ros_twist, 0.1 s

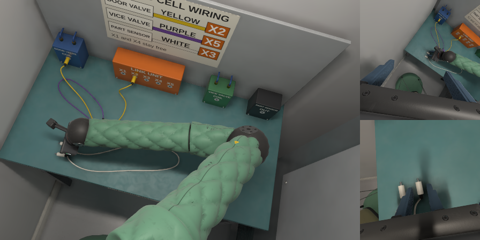R 540 -241 23, 28 36 -89, 79 -61 0, 30. L 466 -29 528, 36 -24 -90, -36 -93 11, 110. Camera 132 -349 1106, 25 -27 -93, -49 -87 12

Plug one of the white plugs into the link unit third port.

right_twist: {linear: {x: 0.006, y: 0.007, z: -0.018}, angular: {x: 0.00, y: 0.00, z: 0.00}}
right_gripper: {position: 0.030}
left_twist: {linear: {x: 0.000, y: 0.000, z: 0.000}, angular: {x: 0.00, y: 0.00, z: 0.00}}
left_gripper: {position: 0.110}
